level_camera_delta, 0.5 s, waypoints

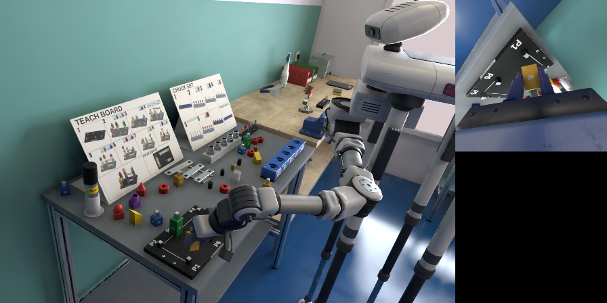R -15 612 628, -47 84 26, -80 -28 -53, 28. Base. Camera 1579, 6 47 88, 99 -12 0

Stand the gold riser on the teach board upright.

R497503491547466511472 B500500500
